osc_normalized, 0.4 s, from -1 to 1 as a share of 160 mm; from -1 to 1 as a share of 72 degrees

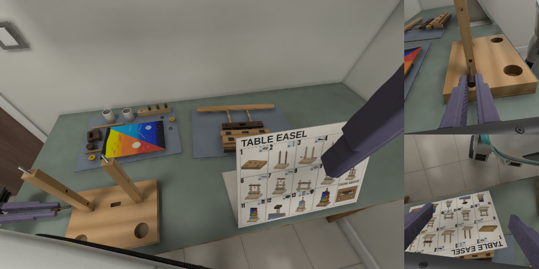R 252 -171 1223, 0 0 -100, 0 100 0, 128. L 211 463 858, 34 -87 -35, -93 -36 -1, 13. Base. Head 10 50. Camera 146 14 1364, 63 11 -77, 17 -99 0

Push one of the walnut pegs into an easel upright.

[0.000, 0.000, 0.000, 0.000, 0.000, 0.000, -1.00, 0.030, -0.067, 0.005, -0.010, 0.004, -0.008, 1.00, 0.000, 0.000, 0.000, 0.000, 0.000]
